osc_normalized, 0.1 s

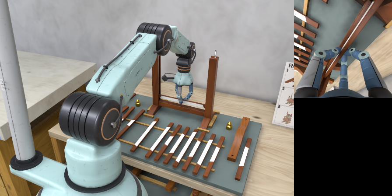R 639 -7 101, -10 -1 -99, 99 -2 -10, 4, tips 0 -13 146, 5 7 143, -5 7 144. Base. Camera -459 -393 787, 77 40 -50, 45 -89 -3

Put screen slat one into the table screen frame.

[-0.002, 0.001, -0.024, 0.000, 0.000, 0.000, 0.62, 0.000, -0.024, 0.023, 0.024, 0.016, 0.033, -0.026, 0.021, 0.036, 0.000, 0.000, 0.000]
